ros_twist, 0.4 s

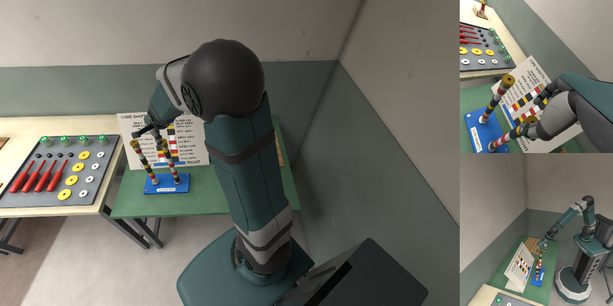R 584 49 1075, 4 10 -99, 100 -7 3, 28, tips 15 17 125, 15 77 125, 6 43 74. Base. Head -36 52. Camera 1 129 1645, 50 -36 -78, -58 -81 0

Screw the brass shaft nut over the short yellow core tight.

twist: {linear: {x: 0.002, y: 0.013, z: 0.000}, angular: {x: -0.20, y: 0.07, z: 0.31}}
gripper: {position: 0.028}
thumb: {thumb_x: 0.000, thumb_y: 0.000, thumb_z: 0.000}
index: {index_x: 0.000, index_y: 0.000, index_z: 0.000}
middle: {middle_x: 0.000, middle_y: 0.000, middle_z: 0.000}
cmd_vel: {linear: {x: 0.000, y: 0.000}, angular: {z: 0.000}}
head: {pan: 0.00, tilt: 0.00}
